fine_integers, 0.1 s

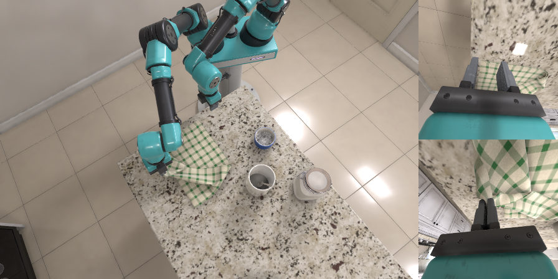R 774 -453 97, 19 -5 -98, -39 91 -13, 3. L 527 -207 118, 0 1 -100, 92 39 1, 39. Camera 1076 -259 1072, -37 2 -93, 18 98 -6
77351,-45340,9740,-6139,28986,-1369,282,52745,-20666,11836,-17308,-26126,-175,3855

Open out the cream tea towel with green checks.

77460,-45510,9736,-6004,28998,-1353,409,55177,-23884,9564,-17339,-26177,-161,3855
